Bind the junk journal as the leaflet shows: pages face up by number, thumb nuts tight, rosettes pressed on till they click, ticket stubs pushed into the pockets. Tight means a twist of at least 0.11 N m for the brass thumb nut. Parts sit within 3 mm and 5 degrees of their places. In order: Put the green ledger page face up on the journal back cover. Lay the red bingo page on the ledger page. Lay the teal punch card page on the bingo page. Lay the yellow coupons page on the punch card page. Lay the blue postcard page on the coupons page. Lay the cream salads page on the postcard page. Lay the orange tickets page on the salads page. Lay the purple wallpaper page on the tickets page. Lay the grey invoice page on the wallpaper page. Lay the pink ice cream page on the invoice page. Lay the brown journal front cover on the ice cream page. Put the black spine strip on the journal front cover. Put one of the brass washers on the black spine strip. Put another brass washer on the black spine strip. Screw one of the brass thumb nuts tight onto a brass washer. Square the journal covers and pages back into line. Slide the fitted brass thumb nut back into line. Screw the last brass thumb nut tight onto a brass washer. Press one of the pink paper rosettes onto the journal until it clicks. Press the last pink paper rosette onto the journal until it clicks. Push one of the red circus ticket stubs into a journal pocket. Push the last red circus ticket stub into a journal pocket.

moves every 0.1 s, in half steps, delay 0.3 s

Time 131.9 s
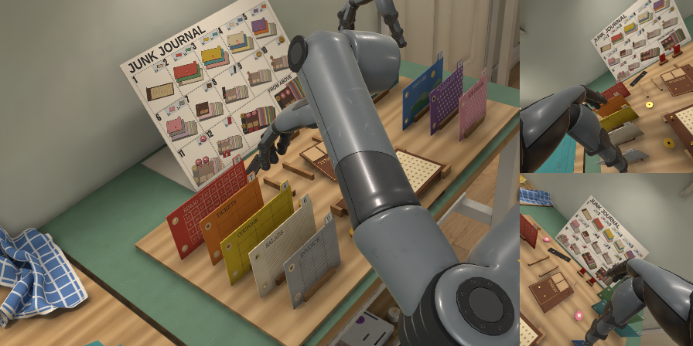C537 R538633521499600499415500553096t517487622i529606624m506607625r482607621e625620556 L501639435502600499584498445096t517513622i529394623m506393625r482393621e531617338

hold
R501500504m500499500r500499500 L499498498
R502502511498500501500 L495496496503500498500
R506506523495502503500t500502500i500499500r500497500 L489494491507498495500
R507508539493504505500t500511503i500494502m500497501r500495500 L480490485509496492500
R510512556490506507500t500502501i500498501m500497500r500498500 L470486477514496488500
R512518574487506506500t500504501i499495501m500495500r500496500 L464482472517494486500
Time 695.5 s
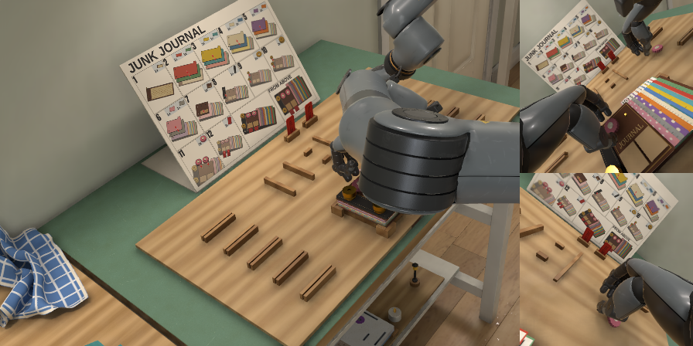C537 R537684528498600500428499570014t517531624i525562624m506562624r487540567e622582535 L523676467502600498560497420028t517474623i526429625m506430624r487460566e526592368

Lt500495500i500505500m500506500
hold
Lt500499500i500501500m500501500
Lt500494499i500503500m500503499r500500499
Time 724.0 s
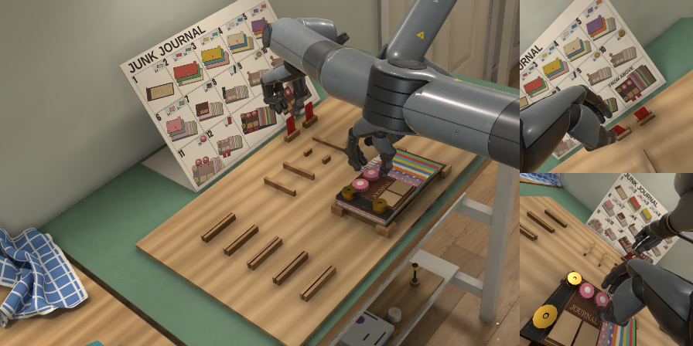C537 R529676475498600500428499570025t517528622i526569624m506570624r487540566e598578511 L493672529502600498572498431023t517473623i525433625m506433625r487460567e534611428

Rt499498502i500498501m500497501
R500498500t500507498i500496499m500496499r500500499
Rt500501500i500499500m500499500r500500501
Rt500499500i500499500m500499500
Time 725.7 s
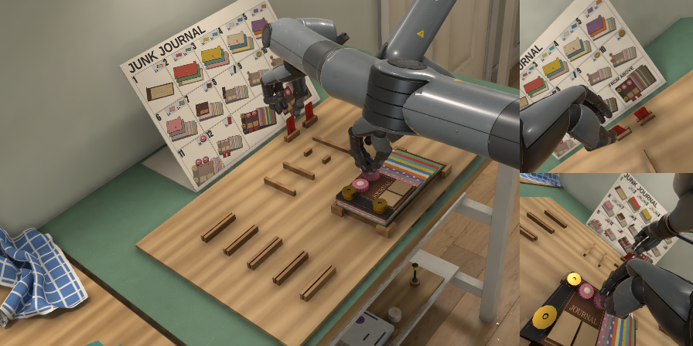C537 R529676475498600500428499570000t517541621i524556624m506556623r487540566e598578511 L493672529502600498572498431023t517473623i525433625m506433625r487460567e534611428

Rt500495502i500502501m500502502r500500502
Rt501508497i500495498m500496498r500500498
Rt500499500i500499500m500500501r500500501
Rt500498501m500501501r500500501
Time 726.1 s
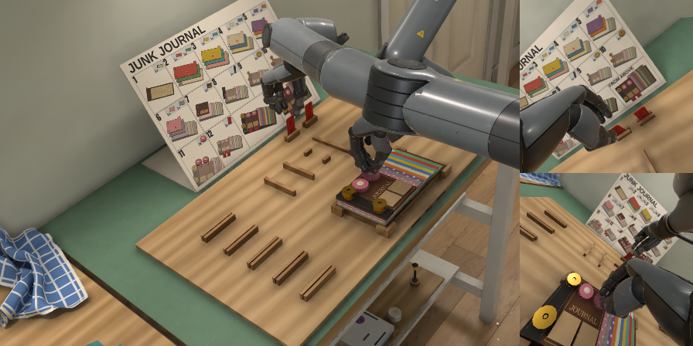C537 R529676475498600500428499570002t517538623i524557625m506556624r487540567e598578511 L493672529502600498572498431023t517473623i525433625m506433625r487460567e534611428

Rr500500501
hold
hold
hold
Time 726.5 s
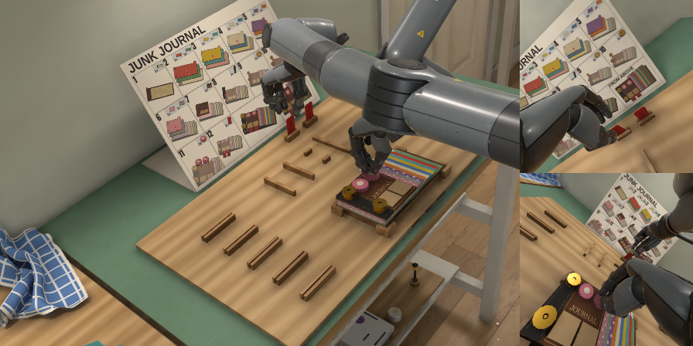C537 R529676475498600500428499570002t517538623i524556625m506556625r487540567e598578511 L493672529502600498572498431023t517473623i525433625m506433625r487460567e534611428

hold
R500502500
R500504500
R500506500
hold
R500504500
R500506500
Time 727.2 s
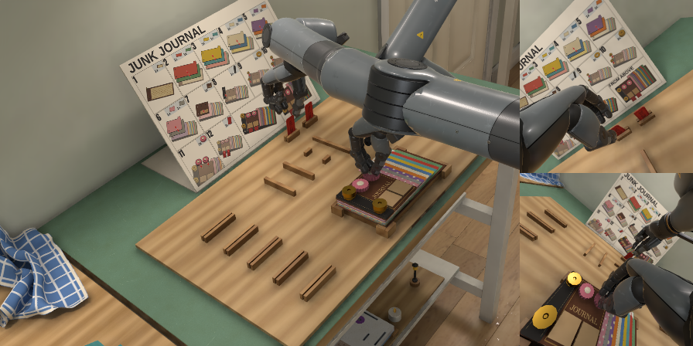C537 R529677475498600500428499570002t517538624i524556625m506556625r487540567e598578511 L493672529502600498572498431023t517473623i525433625m506433625r487460567e534611428

R500506500
R500508500
R500510500
hold
R501512502
R501514502
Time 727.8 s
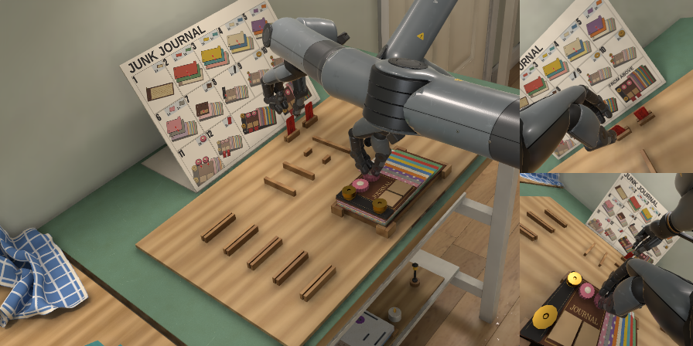C537 R529677475498600499428499570002t517538623i524556625m506556625r487540567e597578511 L493672529502600498572498431023t517473623i525433625m506433625r487460567e534611428

Ri500500499
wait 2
Rt500499500i500501500
Ri500500501
hold
Rt500499501
R500512500m500500499
R502508499
R503504501m500501500
R501500502t500496501i500503500m500503501
R501498502t500493501i501505500m500504501
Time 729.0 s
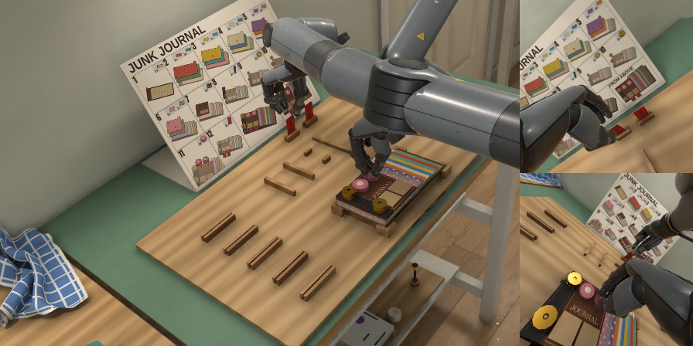C537 R529677475498600499428499570001t517538624i524556625m506556624r487540567e597578511 L493672529502600498572498431023t517473623i525433625m506433625r487460567e534611428

R500496500t499495500i500503500m500502500
Rt500493499i501506500m500506500
R500496500t500493499i501508500m500508500
R500498500
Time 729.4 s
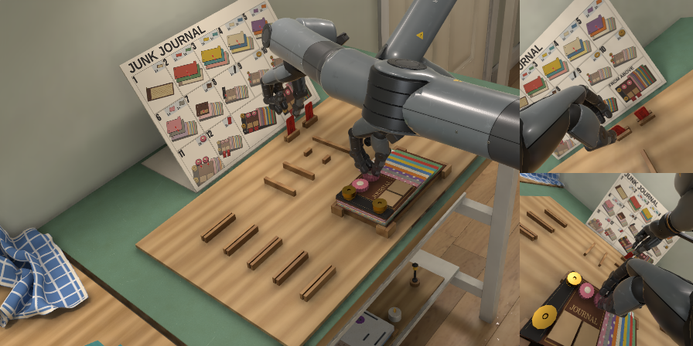C537 R529677475498600499428499570009t517534624i525559625m506559625r487540567e598578512 L493672529502600498572498431023t517473623i525433625m506433625r487460567e534611428

hold
hold
Rt500498500i500501500m500502500
Rt500493500i501507500m500507500
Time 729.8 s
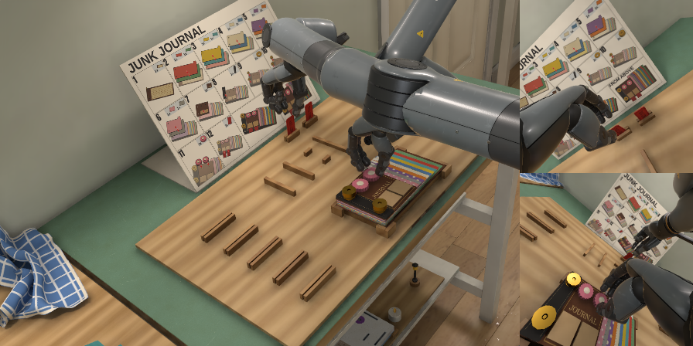C537 R529676475498600500428499570023t517527623i525567625m506566625r487540567e598578512 L493672529502600498572498431023t517473623i525433625m506433625r487460567e534611428

Rt500493500m500507500
L500500500
hold
hold
Rt500498500i500501500m500502500
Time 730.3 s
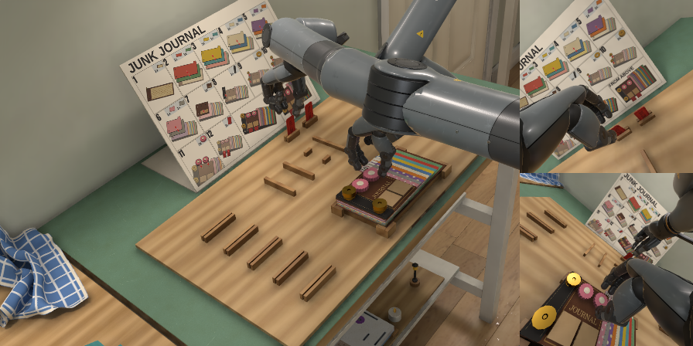C537 R529676475498600500428499570037t517520623i526574625m506574625r487540567e598578512 L493672529502600498572498431023t517473623i525433625m506433625r487460567e534611428

R500504500t500497500i500502500m500503500
R500510500
R500514500
R500514500
R502512499
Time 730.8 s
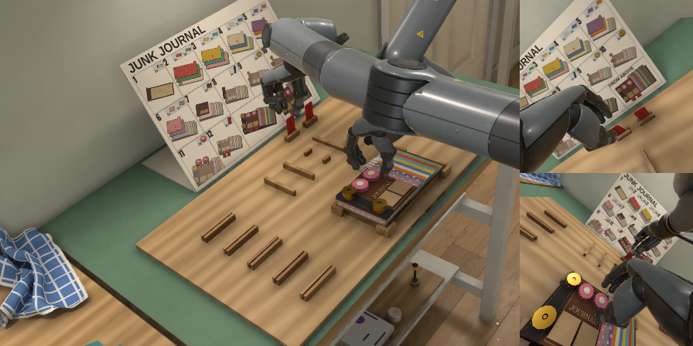C537 R529677475498600500428499570043t516517623i526576625m506577625r487540567e597578511 L493672529502600498572498431023t517473623i525433625m506433625r487460567e534611428

R502510499
hold
hold
hold
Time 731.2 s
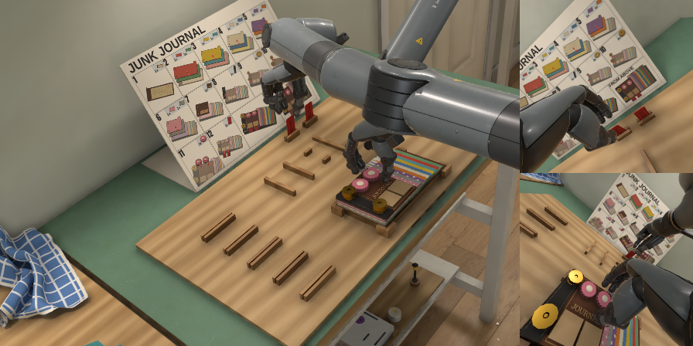C537 R529679475498600500428499570044t516517623i526576625m506577625r487540567e596580511 L493672529502600498572498431023t517473623i525433625m506433625r487460567e534611428

Rt500506500i499494500m500494500
Rt500512500i499488500m500488500
Rt500503500i500497500m500497500
Rt501506499i500498499m500498499r500500499
Rt501506499i500498499m500498499r500500497
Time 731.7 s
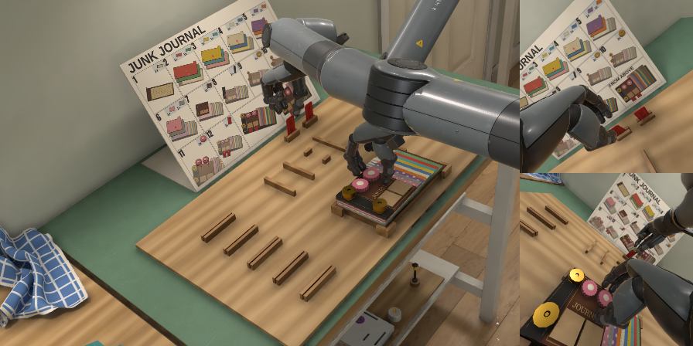C537 R529680475498600499428499570034t516521623i526571625m506572625r487540567e596580511 L493672529502600498572498431023t517473623i525433625m506433625r487460567e534611428

hold
Rt500504500r500500497
Rr500500497
Ri500498500m500498500r500500497
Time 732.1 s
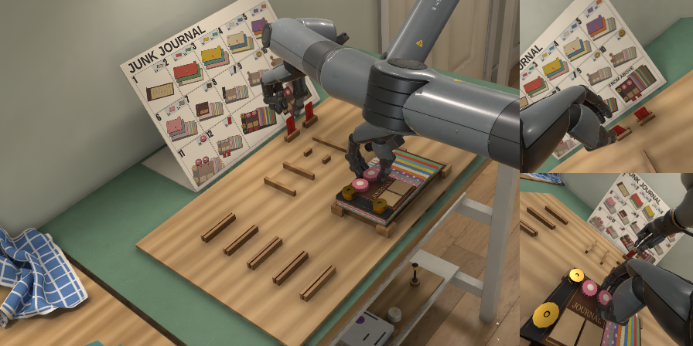C537 R529680475498600500428499570024t517528623i525568624m506568624r487540564e596580511 L493672529502600498572498431023t517473623i525433625m506433625r487460567e534611428

Rt500502500
Ri500498500r500501498
Rt500503500i500498500m500498500
R500500500i500498500
Ri500498500m500498500
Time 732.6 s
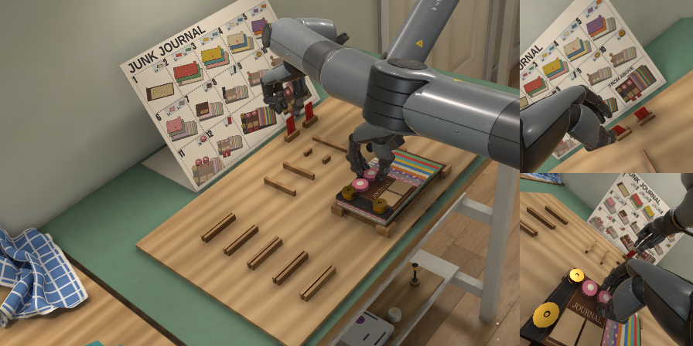C537 R529680475498600500428499570020t517530623i525566624m506567624r487541560e596580511 L493672529502600498572498431023t517473623i525433625m506433625r487460567e534611428

Rt500503499i500497499m500497499
R500498500t500504499
Ri500498500
R500496500
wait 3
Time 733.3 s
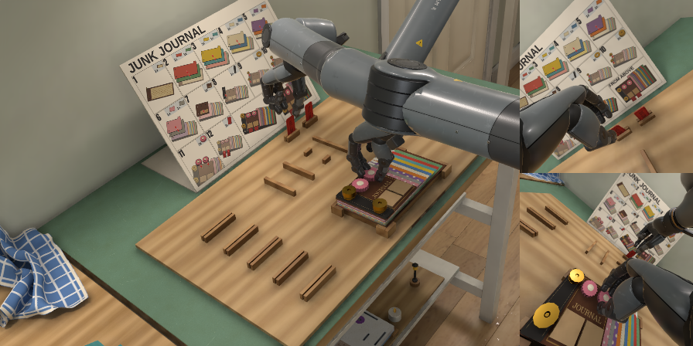C537 R529679475498600500428499570017t517530623i525564625m506565624r487541560e596580511 L493672529502600498572498431023t517473623i525433625m506433625r487460567e534611428

Rm500498500
Rt500503500
R502502499r500500501
Rt500502500m500499500
Ri500499500r500500502
R500502500t500501500
Rr500499502
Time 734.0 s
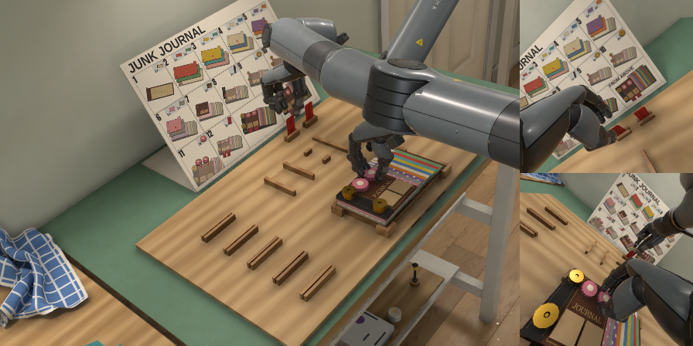C537 R529680475498600500428499570017t517530624i525564625m506565625r487541560e596580511 L493672529502600498572498431023t517473623i525433625m506433625r487460567e534611428

Ri500500499r500499502
Ri500498499m500498499
Ri500499500r500500502
Rr500500501
Rt500501500m500499500r500500499
Rt500499500i500501500m500501500r500500499
Ri500502499m500502500
Rt500497500i500503500m500503500
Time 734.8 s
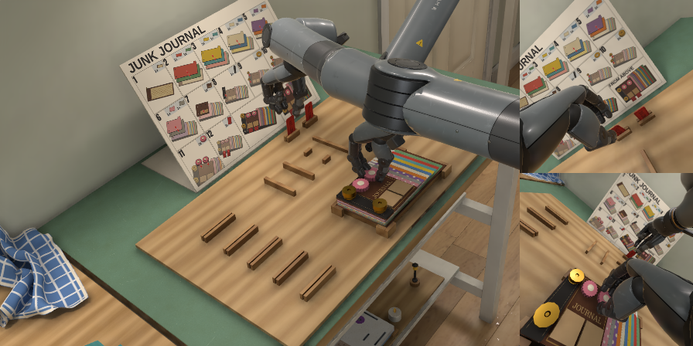C537 R529680475498600499428499570018t517530624i525564625m506565625r487540563e596580511 L493672529502600498572498431023t517473623i525433625m506433625r487460567e534611428

Rt500496500i500503500m500503500
Rt500492500i501506500m500506500
Rt500487500i501509500m500508500r500500502
Rt500486500i501507500m500506500r500500503
Rt500489500
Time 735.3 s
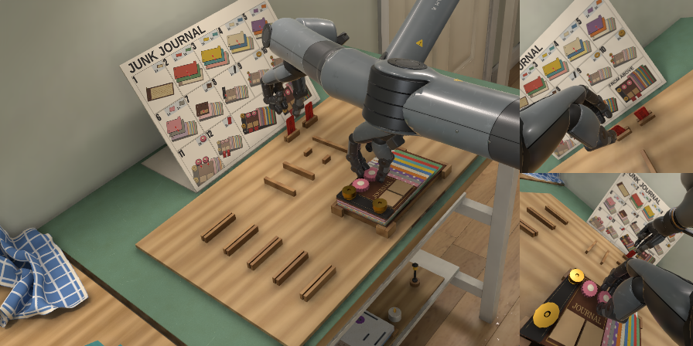C537 R529680475498600499428499570024t517527624i525567624m506569625r487540563e596580511 L493672529502600498572498431023t517473623i525433625m506433625r487460567e534611428

Rt500493499
Rr500500501
Rt500498500
Rt500501500
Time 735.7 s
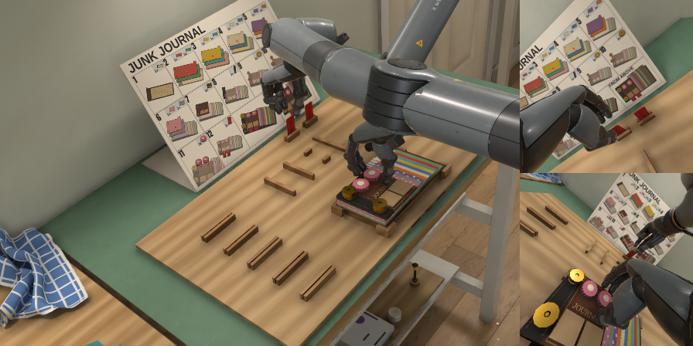C537 R529680475498600499428499570043t517515623i526574624m506575625r487540566e596580511 L493672529502600498572498431023t517473623i525433625m506433625r487460567e534611428

Rt500502501
Rt500503501
Rt500501500m500499499
R500500500t500506500i500498500m500497499r500500499 Li500501500
R500498500t500506499r500500497 L500502500
R500492500i500498500 L500506500m500501500
R500484500t500501500i500502500m500502500r500500501 L500510500t500496499i500503499m500503499r500500499
R502478499m500502501 L500512500t500498500i500502500m500503500r500501500
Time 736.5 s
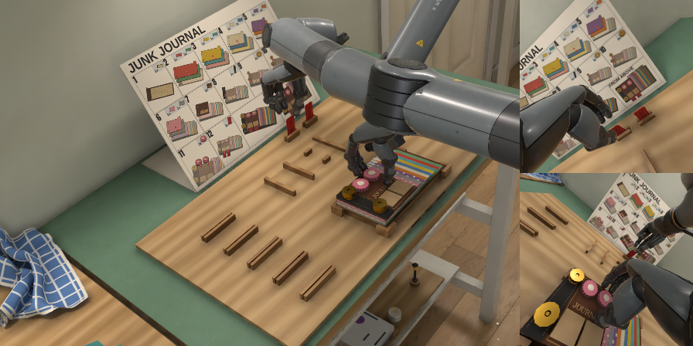C537 R529680475498600499428499570041t517516624i526574624m506573624r487540566e596580511 L493672529502600498572498431023t517473623i525434625m506433625r487460567e534611428

R502476499 L500516500t500498500i500502500m500501500r500500499
R500474500r500500501 L500518500t500497500i500502500m500501500r500500498
R500474500 L500518500t500501500i500501500r500500501
R500476500 L502516499t500497499i500502499m500503499r500500499
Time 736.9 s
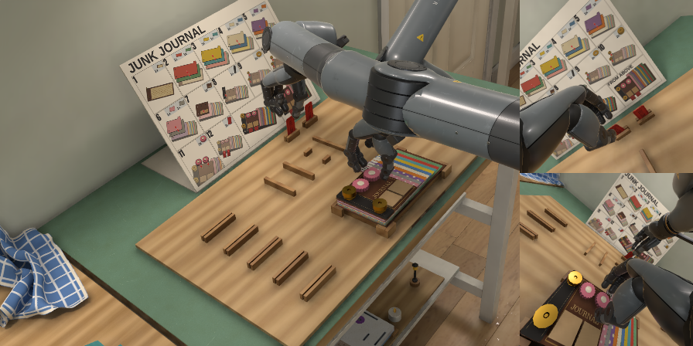C537 R530676475498600500428499570039t517519623i526575624m506574624r487540566e598578512 L492675529502600498572498431018t517470623i525436625m506436625r487460567e534612429

R500482500 L502510499t500500501i500501500m500501500r500500501
R500488500 L500504500t500498500i500501500m500501500
L500502500t500497500i500502500m500501500r500500498
Lt500501500i500499500m500500501r500500501
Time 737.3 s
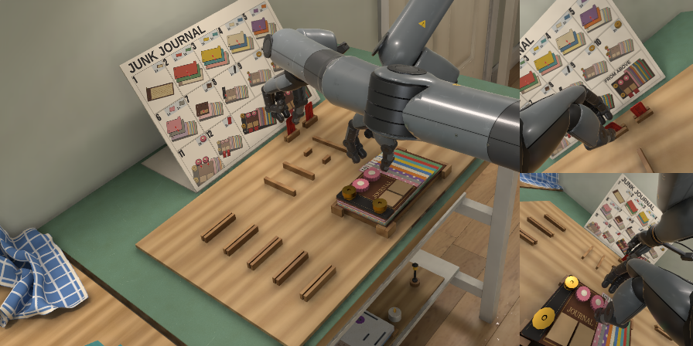C537 R529670475498600500428499570040t517519623i526575624m506575625r487540567e600576513 L493678529502600498572498431014t517469623i525438624m506438624r487460566e535614429

L500500500t500501500i500499500
Lm500499500
Lt500498500i500502500m500504499
Lt500496500i500504500m500506499
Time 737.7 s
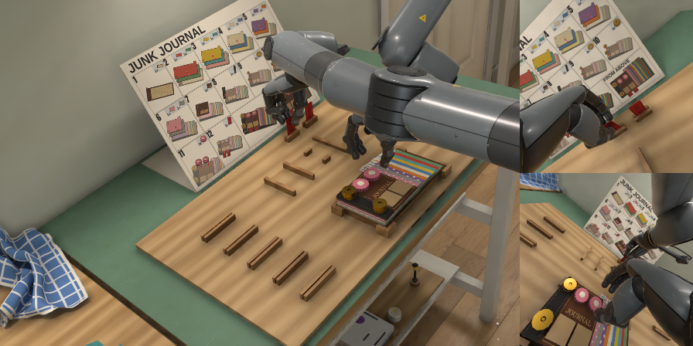C537 R529670475498600500428499570040t517519623i526575624m506575625r487540567e600575513 L492679529502600498572498431014t517469623i525438624m506438625r487460567e535614429

Lt500496500m500505500
Lt500496500i500504500m500504500
Lt500496500i500504500m500504500
Lt500496500i500504500m500505500
Lt500496500i500505500m500504500
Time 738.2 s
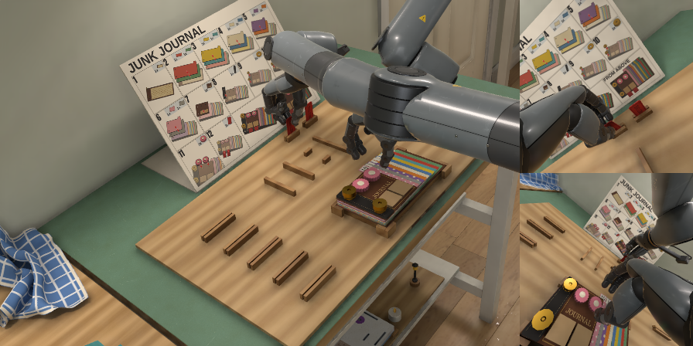C537 R529670475498600500428499570040t517519623i526575624m506575625r487540567e600575513 L492679529502600498572498431007t517465623i525441624m506443624r487460567e535614429

Lt500496500i500505500m500501500
Lt500497499i500501499m500501499r500500499
Lt501494498i500501499m500503498r500500497
Lt501490496i500503498m500505497
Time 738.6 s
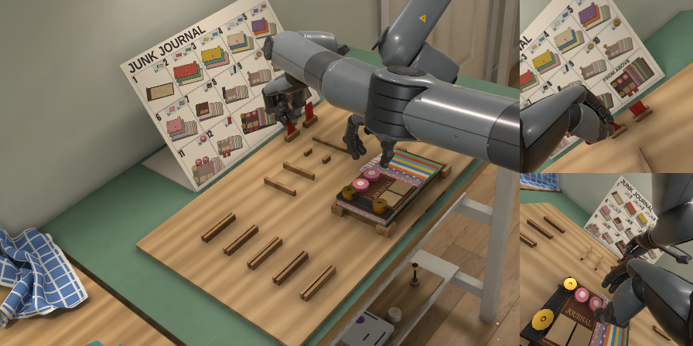C537 R529670475498600500428499570040t517519623i526575624m506575625r487540567e600575513 L492679529502600498572498431000t517462624i524446625m506447625r487460567e535614429

Lr500500497
Li500505498m500506497r500500497
Lr500500497
Lr500500497
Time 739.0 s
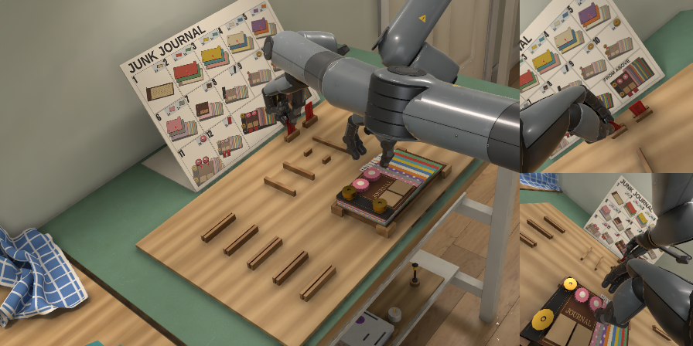C537 R529670475498600500428499570040t517519623i526575624m506575625r487540567e600575513 L492679529502600498572498431000t517460623i524446624m506447624r487460564e535614429

Lr500500497
L500496500
L500494500r500499497
L500490500
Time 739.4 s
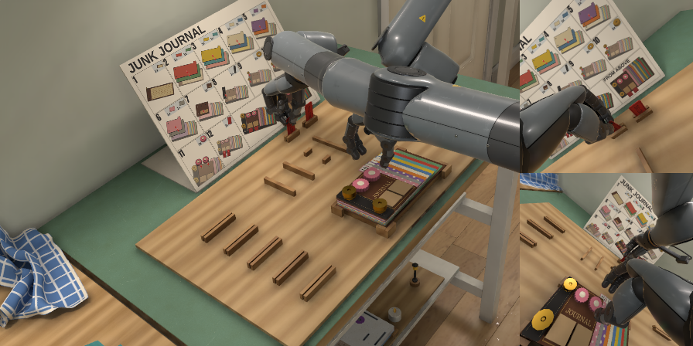C537 R529670475498600500428499570040t517519623i526575624m506575625r487540567e600575513 L492679529502600498572498431000t517460623i524446624m506447624r487460561e535614429

L502486499
L500484500r500499499
L500484500
L500484500
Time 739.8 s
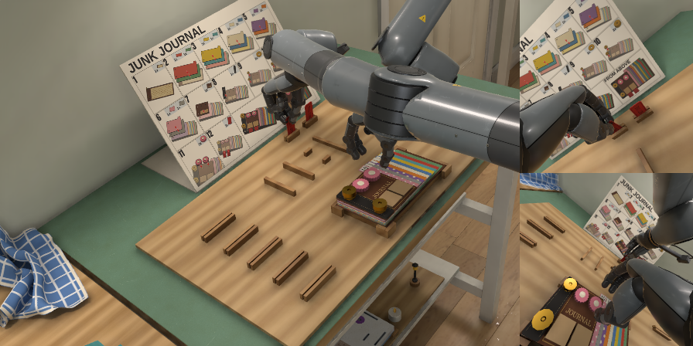C537 R529670475498600500428499570040t517519623i526575624m506575625r487540567e600575513 L492677529502600498572498431000t517460623i524446624m506447624r487459557e534613429

L500484500
L500488500
L502494499
hold
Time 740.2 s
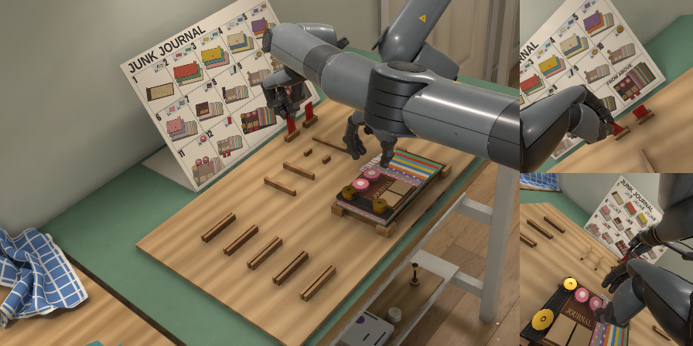C537 R529670475498600500428499570040t517519623i526575624m506575625r487540567e600575513 L492674529502600498572498431000t517460623i524446624m506448624r487458557e534612429

hold
hold
R504500502 L500498500
R509500506t500501500i500499500m500499500 L500496500t501492498i500504499m500504499r500499500
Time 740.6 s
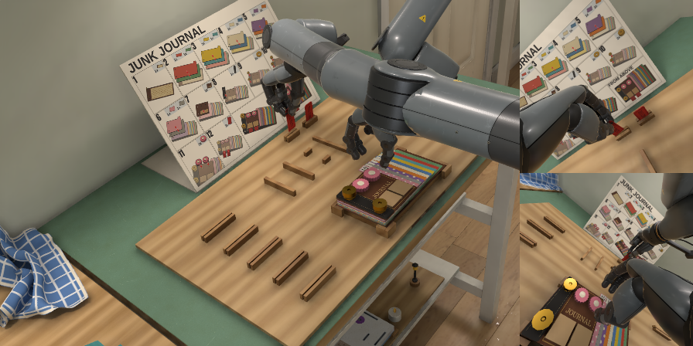C537 R529670475498600500428499570040t517519623i526575624m506575625r487540567e600575513 L493673529502600498572498431000t517460623i524446624m506448624r487458557e534611428

R513500513497502499500t500504500m500498499r500500499 L500494500i500503499
R520498518494504499500t500502500m500498500r500500501 L500492500t501493498
R530498526494506499500t500502500m500498500r500500499 L500490500m500504498
R536500531492506498500t501505500i500497500m500497500r500500498 L500488500
R535498534489508498500t500499500i500500501m500499500r500500501e541494535 L500486500
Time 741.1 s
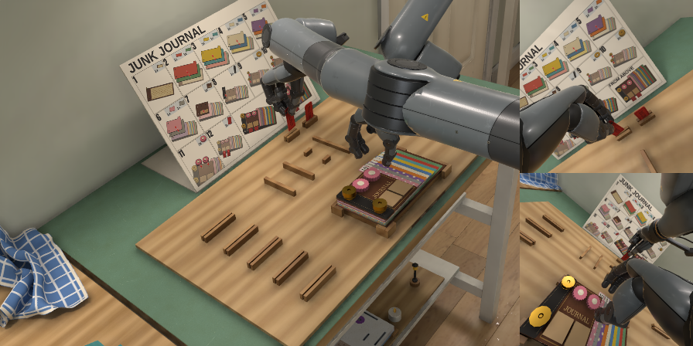C537 R532670477498600498429500570036t517521623i526574624m506573624r487540566e603575515 L492672529502600498572498431000t517460623i524446624m506448625r486457557e534611428

R531496535486512497500t500503500i500499500m500498500r500500501 L502484499502500499500
R523494533483514497500t500499500i500498500m500499500 L501486497499498496500
R516494530479516498500t500503500 L501486494499496491500
R506492527476518497500t500506499i500496499m500497499r500500497 L504488492498494487500
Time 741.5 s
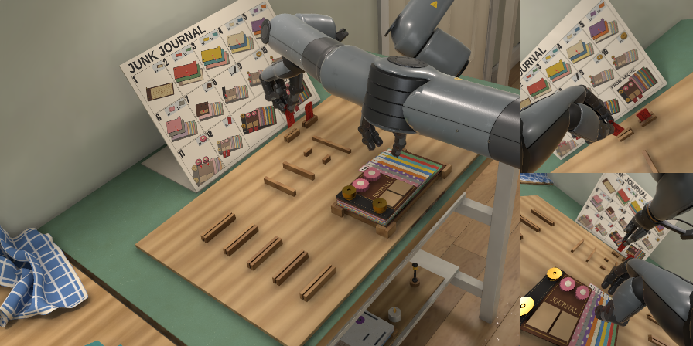C537 R540669484499599490434507575033t517523623i526573625m506571625r487540567e612574523 L493669529502600499572498431000t517460623i524446624m506448625r486457557e534609428

R498490526475520495500t500501500i500499500m500499500r500501500 L504490488499490481500
R491490523473522496500t500503500i500498500m500497500r500500499 L505494482499488477500
R490490521472522498500t500498501m500500501r500500502 L505494479498486472500
R490492521471522496500i500499500 L507494478498484470500
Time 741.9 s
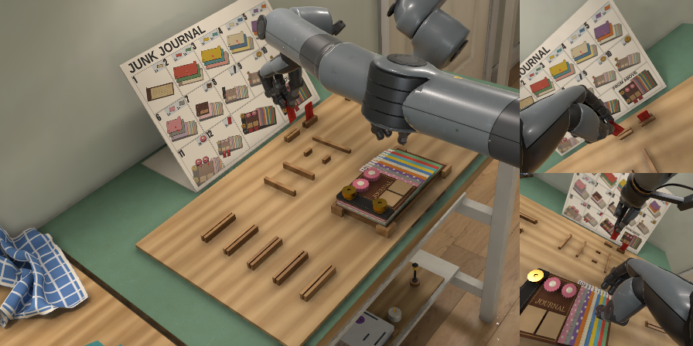C537 R542668489499597475443520580026t517527623i526570624m506569624r487540565e620577531 L493667528510600498574492433000t517460623i524446624m506448625r486457557e534609427

R491492523471522496500m500501500 L509494477497482468500
R493490522473522496500 L507496475497482468500
R492490520473522496500 L509496477497484468500
R490490521472522498500i500499500 L509496477497484468500
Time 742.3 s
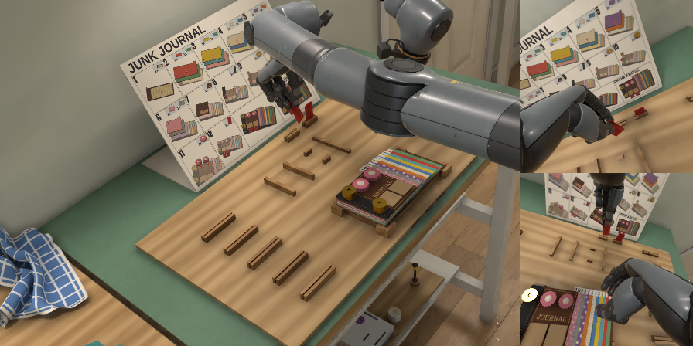C537 R540666493496590456458539582027t517525624i526569624m506568625r487540567e625582536 L495665523530595500578475442000t517460623i524446624m506448625r486457557e533611426

R490492521472522498500t500501500m500499500 L509498477497484468500
R492492520471522496500 L509498477497484468500
R492490520471522496500i500499500 L507498475497484468500
R491490518472522498500e515514511 L509498474497484468500
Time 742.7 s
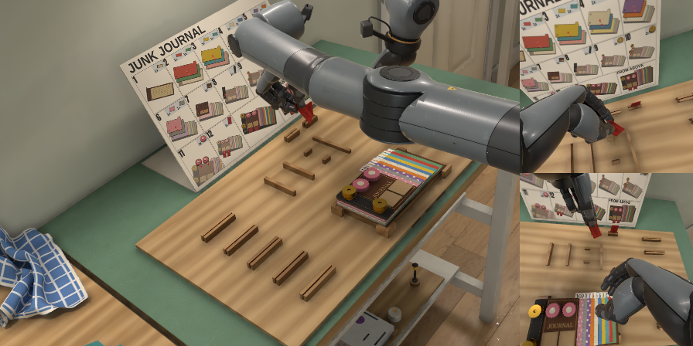C537 R537663497489579439472556578027t517525624i525568624m506569625r487540567e629587540 L498664518552585503576455453000t517460623i524446624m506448625r486457557e532613425

R492492520473522496500t500501500m500499500 L509498474497482468500
R494492519473522496500 L510498476497482468500
R495494518471522496500i500501500 L510498476497484468500
R494492519472522498500i500499500 L510498476497484468500
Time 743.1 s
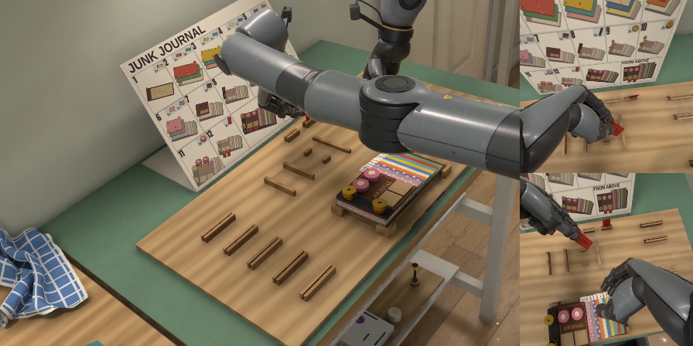C537 R535661501479565426486573567025t517526624i525567624m506568625r487540567e632590543 L501664513570570509568437463000t517460623i524446624m506448625r486457557e530616423

R495492521472522498500m500499500 L510498476499484467500
R494492519472522498500 L509498474499484467500
R492492517472522498500t500501499i500499500 L511500473497484468500
R492492513473522496500 L512500475497484468500
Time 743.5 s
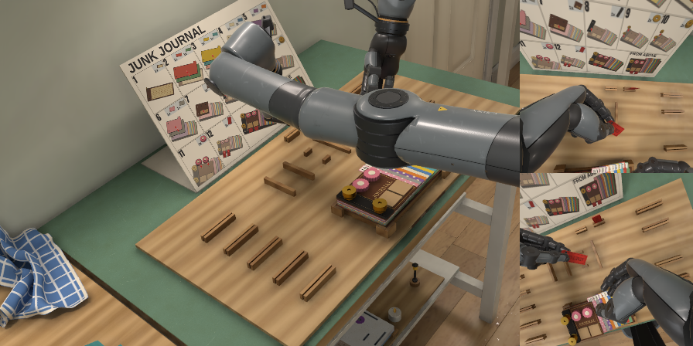C537 R533659505467547418500587550023t517527624i525567624m506567624r487540567e636595545 L504663508585549520553420473000t517460623i524446624m506448625r486457557e528620419

R492494510475520495500t500501500 L512498475497484468500
R492494506476518497500 L511498473497484468500
R490498500479516498500 L512498475499484467500
R489498495482514498500 L513498477499484467500
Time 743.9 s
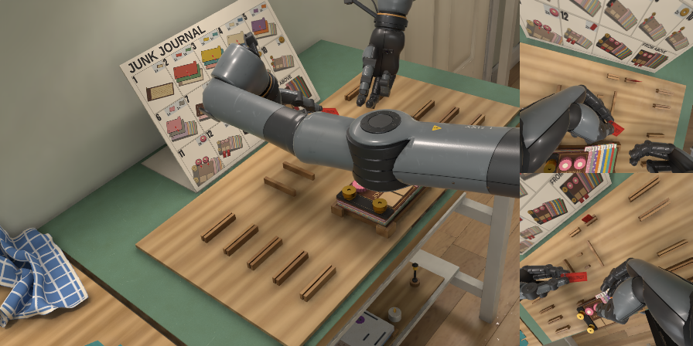C537 R531657508454531417509595530022t517528623i525566624m506566624r487540567e638599546 L507662503591528531535408481000t517460623i524446624m506448625r486457557e525625412

R490500492484512499500 L514500474497482468500
R493500490490508500500 L514500474497482468500
R496500491493506500500 L512498475498484470500
R495500493496504501500 L511498478500486471500
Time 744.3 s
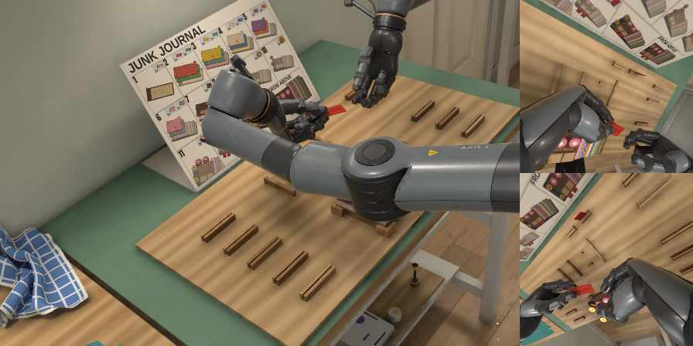C537 R529656508446521418513598517021t517528624i525566624m506566624r487540567e639602547 L510661498591509541517403485000t517460623i524446624m506448625r486457557e523631403

R498500497497502499500 L512500479498488472500
R499500498 L510500483499490477500
L508498487500492483500e498510472
Re499496498 L506500491499494488500
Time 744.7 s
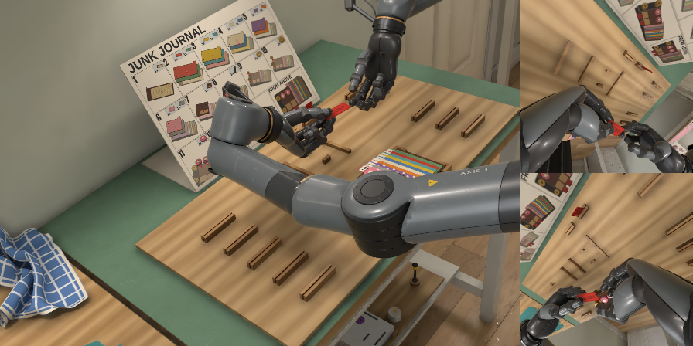C537 R528656506443517420514598511021t517528624i525566624m506566624r487540567e638603547 L512660494585490552496401487000t517460623i524446624m506448625r486457557e523637393

L504500495500496493500
hold
hold
hold
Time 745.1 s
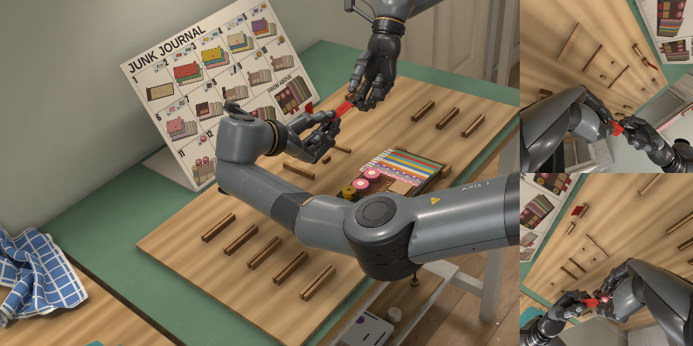C537 R527656506443517420514598511021t517528624i525566624m506566624r487540567e638602547 L514659491580481556485402487000t517460623i524446624m506448624r486457557e523638389

R499500498t500501500i500501500
R497500495502500496500i500499500m500498500
R493500493504498492500t500504499r500500499
R490498490506498491500t500501500r500500499
R488498486506498491500t500502500
